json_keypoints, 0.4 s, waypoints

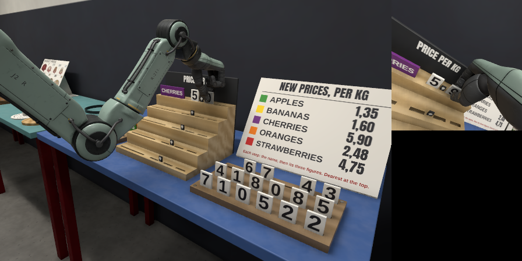R 736 49 210, 25 5 -97, 96 14 25, 0, tips 19 44 149, 22 70 150, 8 53 81, -13 49 73. Base. Camera 189 -633 369, 56 77 -31, 81 -58 2
{"arm": {"points": [706.4, 43.0, 326.2, 726.8, 48.0, 207.7, 745.9, 50.7, 212.7], "thumb": [19.1, 43.8, 149.1], "index": [21.7, 69.7, 150.2], "middle": [8.4, 53.1, 81.3], "ring": [-13.3, 49.4, 72.9]}, "base": [0.0, 0.0, 0.000]}

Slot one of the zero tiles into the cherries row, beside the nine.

{"arm": {"points": [700.1, 12.6, 358.9, 717.8, 17.3, 239.6, 742.6, 20.8, 246.2], "thumb": [19.1, 37.6, 149.1], "index": [20.9, 75.3, 150.0], "middle": [8.4, 51.5, 87.0], "ring": [-13.3, 48.3, 78.1]}, "base": [-0.2, 0.0, 0.000]}
